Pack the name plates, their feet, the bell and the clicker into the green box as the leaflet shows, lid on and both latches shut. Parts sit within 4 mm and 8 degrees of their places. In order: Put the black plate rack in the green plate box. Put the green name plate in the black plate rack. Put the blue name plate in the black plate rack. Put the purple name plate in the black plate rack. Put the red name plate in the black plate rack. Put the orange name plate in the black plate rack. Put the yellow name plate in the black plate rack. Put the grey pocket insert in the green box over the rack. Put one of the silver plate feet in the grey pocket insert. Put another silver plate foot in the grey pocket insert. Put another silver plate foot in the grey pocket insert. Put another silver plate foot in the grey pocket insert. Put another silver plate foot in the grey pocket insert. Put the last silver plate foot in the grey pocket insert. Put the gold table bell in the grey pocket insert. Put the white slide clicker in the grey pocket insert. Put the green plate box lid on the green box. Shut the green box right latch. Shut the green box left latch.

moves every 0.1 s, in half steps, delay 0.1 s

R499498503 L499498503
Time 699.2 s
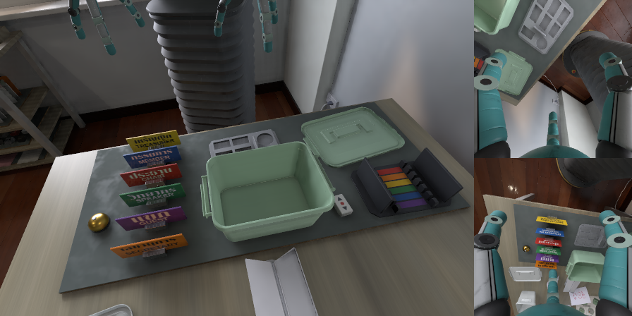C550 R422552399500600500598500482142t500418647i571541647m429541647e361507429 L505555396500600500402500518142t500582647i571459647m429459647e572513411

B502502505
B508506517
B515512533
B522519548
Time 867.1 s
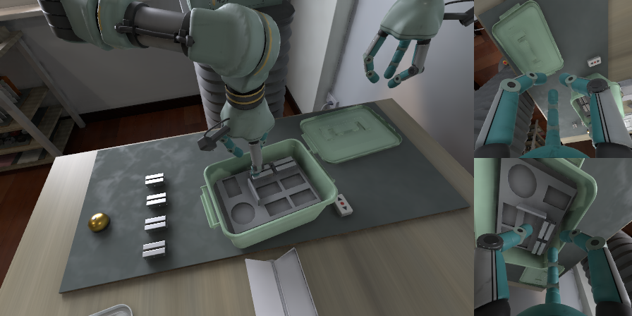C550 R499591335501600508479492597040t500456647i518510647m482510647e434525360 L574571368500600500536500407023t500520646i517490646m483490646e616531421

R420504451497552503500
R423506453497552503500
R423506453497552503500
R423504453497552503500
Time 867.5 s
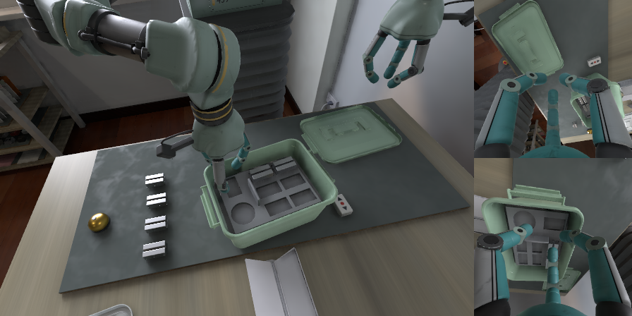C550 R487592326502600506507494600040t500456647i518510647m482510647e426526361 L574571368500600500536500407023t500520646i517490646m483490646e616531421

R423504453497552503500
R423504453497552503500
R423504455497552503500
R425504454495552504500
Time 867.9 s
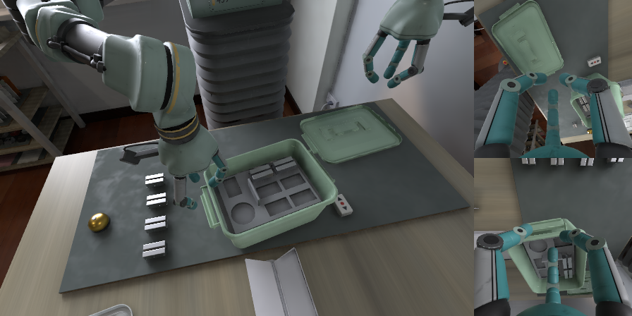C550 R475593318501600504535495594040t500456647i518510647m482510647e420527362 L574571368500600500536500407023t500520646i517490646m483490646e616531421

R425504454495552504500
R425508454495552504500
R428514455496550501500
R428526457496546501500
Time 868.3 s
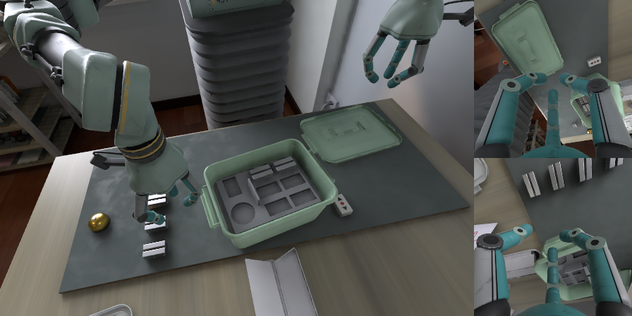C550 R463594310501600502560498580040t500456647i518510647m482510647e417529363 L574571368500600500536500407023t500520646i517490646m483490646e616531421

R426548456496532501500
R423568453
R430580457
R446582467
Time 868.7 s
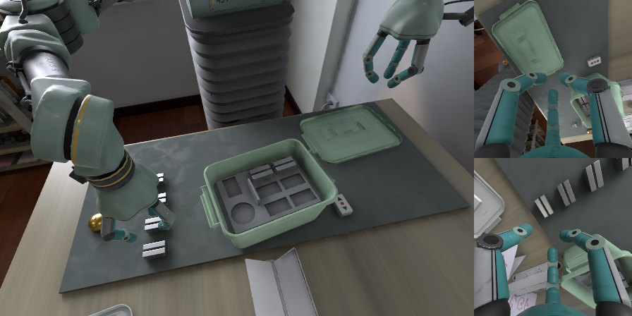C550 R452601302500600500575500566040t500456647i518510647m482510647e416533363 L574571368500600500536500407023t500520646i517490646m483490646e616531421

R466580479
R482574491
R493562498
R499546503
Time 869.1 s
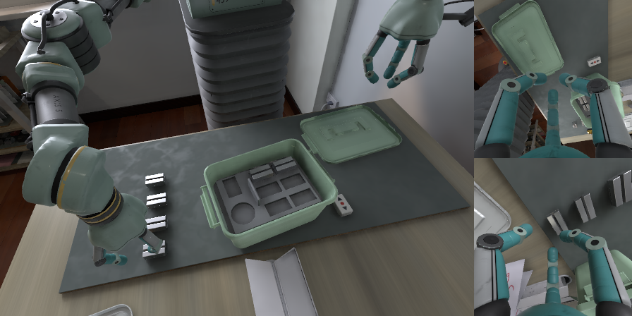C550 R445614297500600500575500566040t500456647i518510647m482510647e420541363 L574571368500600500536500407023t500520646i517490646m483490646e616531421

R499528504
R501512504500500500500
hold
R499498504
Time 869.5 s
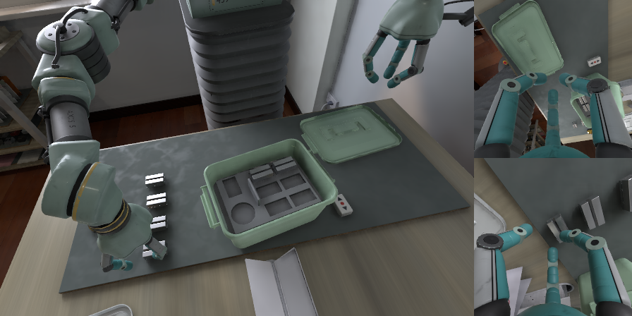C550 R445621297500600500575500566040t500456647i518510647m482510647e422545363 L574571368500600500536500407023t500520646i517490646m483490646e616531421

hold
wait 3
R502496506
hold
hold
